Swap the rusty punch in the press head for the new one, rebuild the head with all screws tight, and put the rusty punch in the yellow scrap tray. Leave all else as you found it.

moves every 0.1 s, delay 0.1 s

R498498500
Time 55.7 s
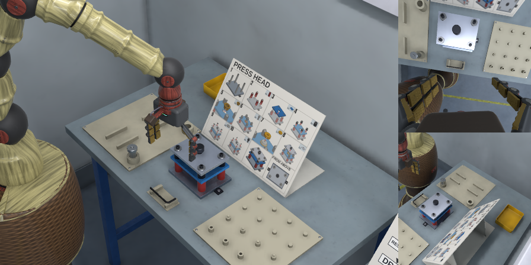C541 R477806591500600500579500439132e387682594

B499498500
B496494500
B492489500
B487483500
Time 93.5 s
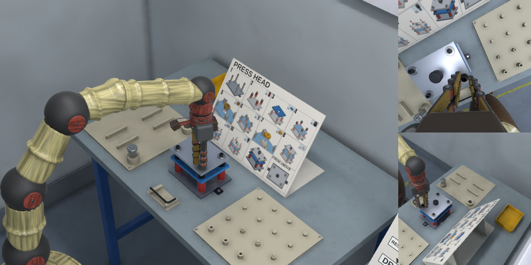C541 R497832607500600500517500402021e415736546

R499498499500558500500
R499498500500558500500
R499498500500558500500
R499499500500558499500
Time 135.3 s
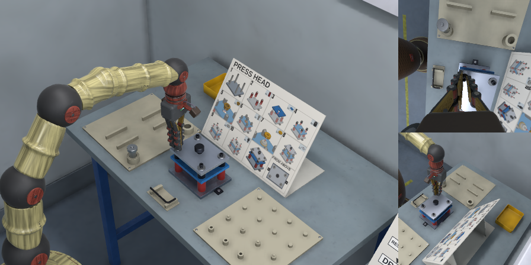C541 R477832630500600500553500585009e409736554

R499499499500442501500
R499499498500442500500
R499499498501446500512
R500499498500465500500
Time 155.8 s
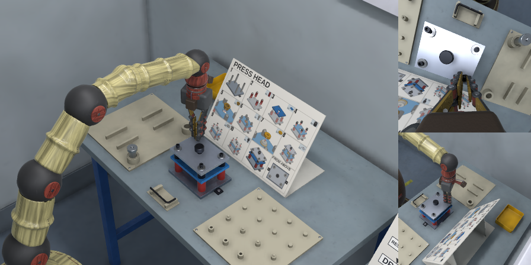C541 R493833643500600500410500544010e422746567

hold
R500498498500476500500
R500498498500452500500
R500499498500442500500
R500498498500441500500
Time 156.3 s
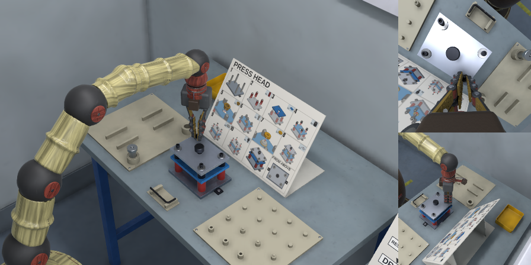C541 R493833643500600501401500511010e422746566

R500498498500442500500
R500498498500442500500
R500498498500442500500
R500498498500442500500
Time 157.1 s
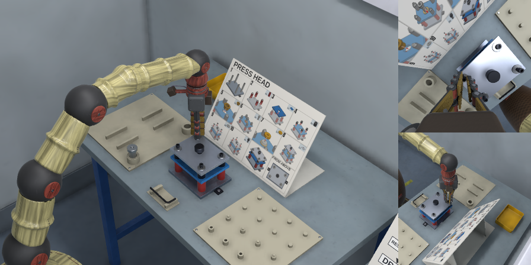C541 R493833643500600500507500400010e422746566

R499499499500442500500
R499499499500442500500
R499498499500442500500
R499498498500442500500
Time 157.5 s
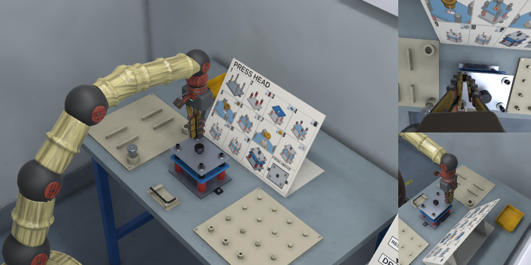C541 R494833643500600501581500441010e422746566

R499498498500442500500
R499498498500442500500
R499498498499442500500
R499498498499442500500
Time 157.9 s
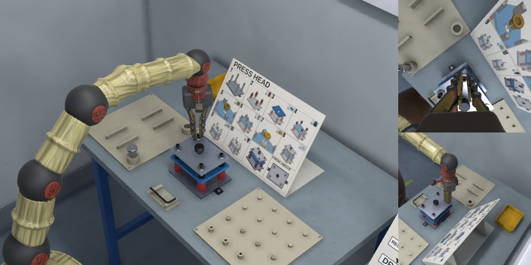C541 R494833643500600501597500524010e422746566

R499498498500442500500
R499498498500443500500
R499498498500443500500
R499498498500442500500
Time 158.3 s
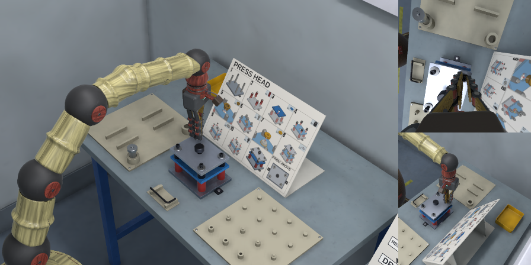C541 R493833643500600500545500590010e422746567

R499498498500442500500
R499499498500446500511
R499499498500465500500
R500499498500486500500
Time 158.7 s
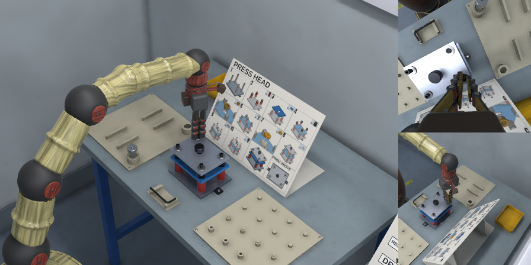C541 R493833643500600500462500593010e422746567

R500499498500496500500
hold
hold
R499498499500501500500
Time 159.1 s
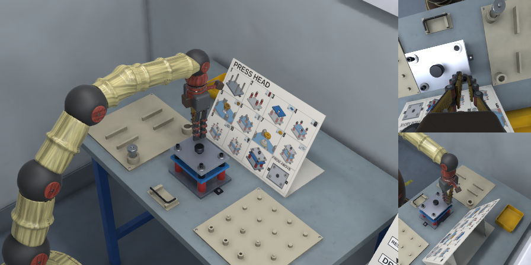C541 R493833643500600500450500587018e422746567

hold
hold
hold
R500498499500524500500
R500498499500549500500
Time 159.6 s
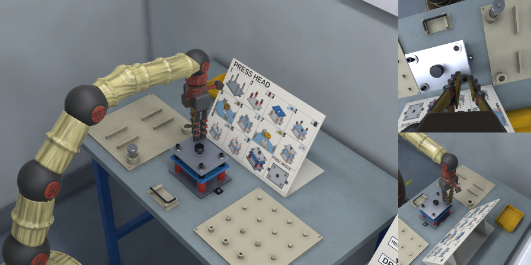C541 R493833643500600500451500587021e422746567

R500499499500558500500
R500499499500558500500
R500498499500558500500
R500498498500558500500
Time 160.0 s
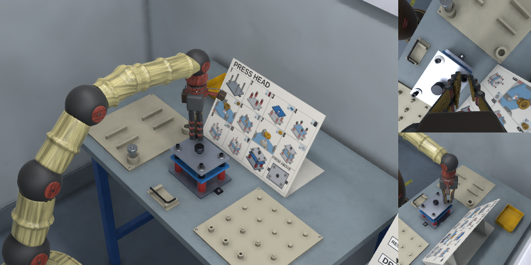C541 R493833643500600500527500596021e423746567

R500498498500558500500
R500499498500558500500
R500498499499558500500
R499498499499558500500
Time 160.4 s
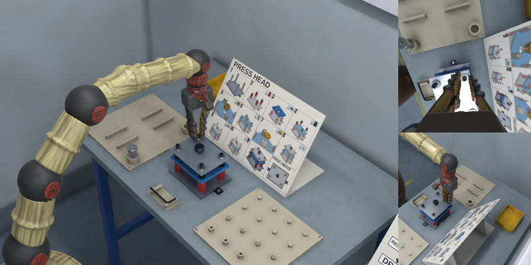C541 R493833643500600500591500541021e423746567

R499499499500558500500
R499499498500558499500
R500498498500558500500
R499498499500558500500
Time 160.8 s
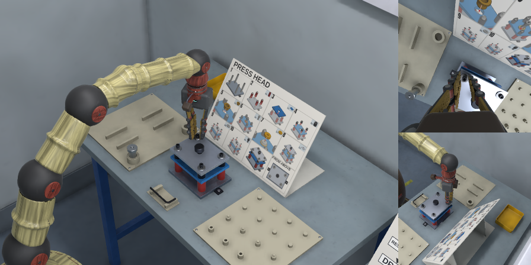C541 R493833643500600500590500456021e422746567

R499499499500558500500
R499498499500558500500
R499498498500558500500
R499498498500558499500
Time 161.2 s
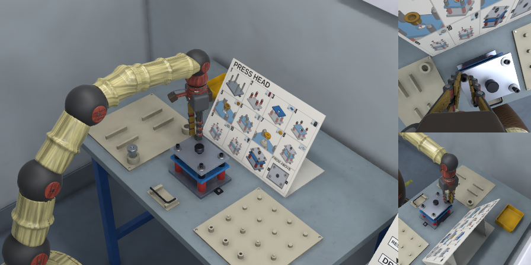C541 R493833643500600500524500403021e422746567

R499499499500558499500
R499498500500558500500
R500498499500558500500
R500498499500558500500
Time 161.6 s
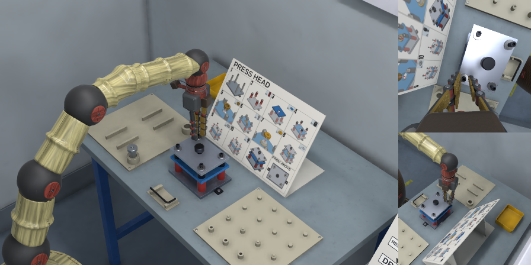C541 R493833643500600500441500419021e422746567

R499498499500558500500
R499499499500558499487
R500499499500558499500
R499498499500554500500
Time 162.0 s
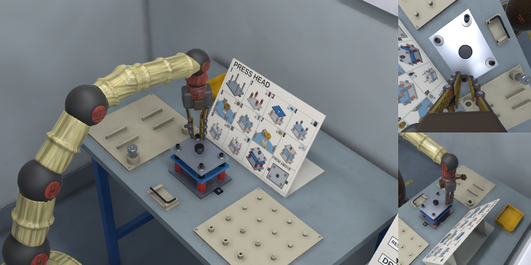C541 R493833643500600500400500493021e422746567

R500498499501534500500
R500499499500512500500
R499498499500502500500
hold
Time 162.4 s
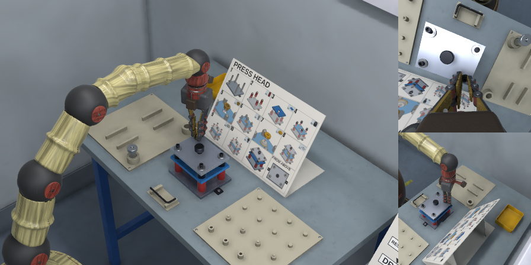C541 R493833643500600500410500544012e422746567

hold
hold
R499498498500476500497
R499498498500451500500
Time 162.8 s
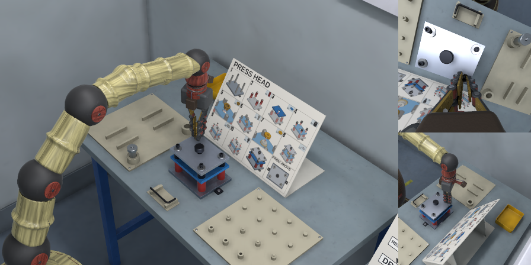C541 R493833643500600500410500544009e422746567

R499498498500442500500
R499498498500441500500
R500498498500441500500
R500498498500441500500
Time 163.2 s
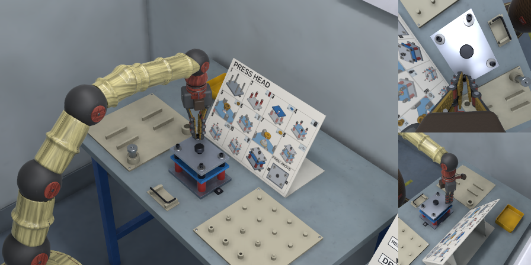C541 R493833643500600500405500468009e422746566

R500498498500441501500
R500498498500442501500
R500498498500442500500
R500499498500442500500
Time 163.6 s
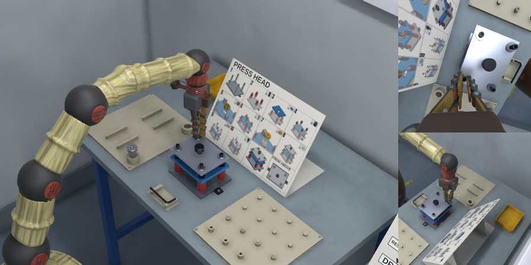C541 R493833643500600500464500407009e422746566

R500499498500442500500
R500499498500442500500
R500499499500442500500
R499498499499442500500
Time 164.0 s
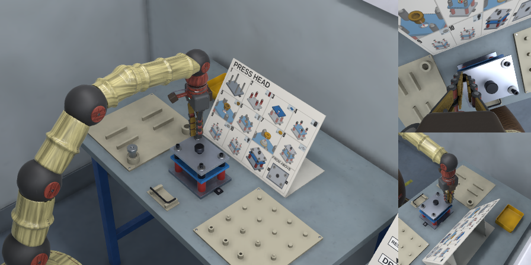C541 R493833643500600501549501413009e422746566

R499498499499442500500
R499499499500442500500
R499499498500443500500
R499499498500443500500
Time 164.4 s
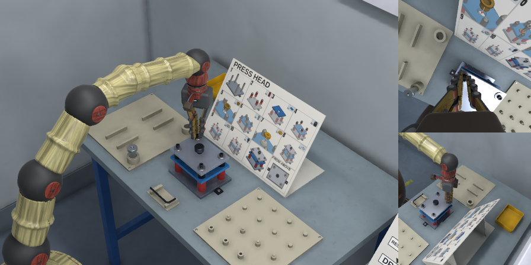C541 R494833643500600500598500481009e422746567

R499499498500442500500
R499499499500442500500
R499499498499442500500
R499499498499442500500
